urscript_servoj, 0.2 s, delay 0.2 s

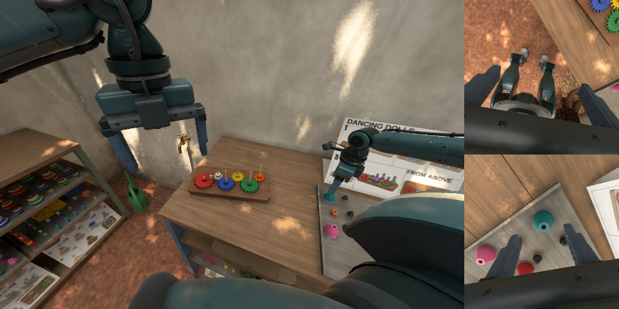R joints 53 98 -73 99 92 -70 -23, 318 -549 92, 0 0 -100, 43 -90 0, 61. L joints 110 12 -75 97 -68 106 -89, 352 -14 377, 0 0 -100, 0 -100 0, 110. Torso joints 471. Base. Camera 108 -33 551, 72 -30 -62, -39 -92 0
servoj([0.9241, 1.7027, -1.2753, 1.7299, 1.5991, -1.2163, -0.4073]) # right
rq_move(114) # right
servoj([1.9190, 0.2038, -1.3067, 1.6862, -1.1783, 1.8454, -1.5577]) # left
rq_move(0) # left
set_torso([0.471])
set_base([0.000, 0.000, 0.0000])

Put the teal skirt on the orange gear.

servoj([0.8607, 1.6542, -1.3411, 1.6664, 1.5846, -1.0894, -0.4264]) # right
rq_move(121) # right
